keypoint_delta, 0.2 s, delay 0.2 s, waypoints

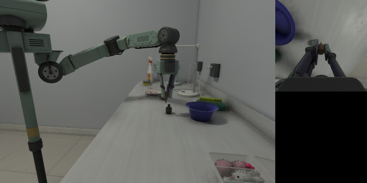R 128 165 664, 0 100 0, -99 0 -17, 15. Camera 275, 0 23 97, 100 0 0

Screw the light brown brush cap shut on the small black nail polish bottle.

R522502533484500501516500496
